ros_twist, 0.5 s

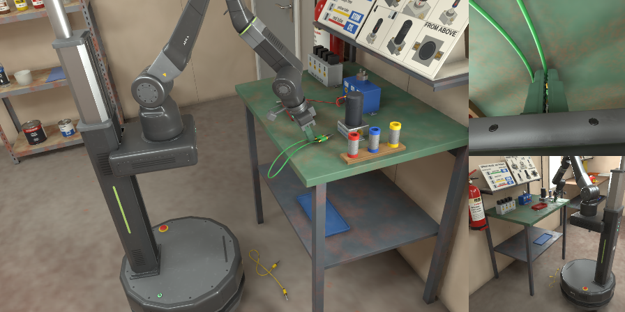R 560 -171 880, 34 4 -94, -12 99 0, 3. Base. Camera 249 -1279 1570, 4 84 -54, 99 -12 -11

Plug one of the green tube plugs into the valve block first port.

twist: {linear: {x: 0.013, y: 0.032, z: 0.028}, angular: {x: 0.00, y: 0.00, z: 0.02}}
gripper: {position: 0.000}
cmd_vel: {linear: {x: 0.000, y: 0.000}, angular: {z: 0.000}}
